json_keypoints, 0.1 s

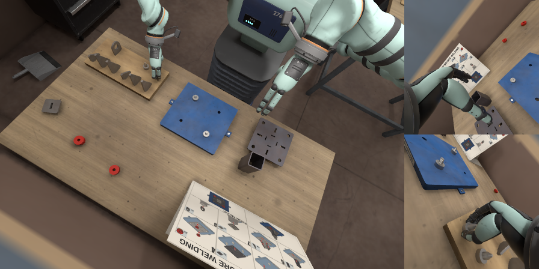R 417 -270 32, 0 0 -100, 92 39 0, 16, tips 13 25 104, 18 53 105, 3 54 105. L 458 121 293, 0 0 -100, -100 0 0, 81, tips 13 10 103, 18 -89 104, 3 -90 105. Base. Camera 773 46 690, -32 -5 -95, -49 86 12
{"right": {"points": [416.6, -270.4, 152.0, 400.4, -277.4, 32.0, 433.4, -263.2, 32.0], "thumb": [12.6, 24.7, 103.8], "index": [17.8, 52.7, 105.2], "middle": [2.9, 53.8, 104.7]}, "left": {"points": [457.8, 120.8, 412.8, 407.2, 120.9, 292.9, 507.8, 121.0, 292.6], "thumb": [12.7, 10.3, 103.3], "index": [17.8, -89.0, 104.3], "middle": [3.4, -89.5, 105.2]}, "base": [0.0, 0.0, 0.000]}

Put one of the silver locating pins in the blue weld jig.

{"right": {"points": [416.5, -270.5, 151.3, 406.8, -274.7, 31.3, 426.4, -266.2, 31.3], "thumb": [15.4, 46.5, 95.3], "index": [16.6, 36.8, 99.2], "middle": [3.7, 46.5, 102.1]}, "left": {"points": [457.7, 120.8, 412.9, 407.1, 120.9, 293.1, 507.7, 121.0, 292.8]}}
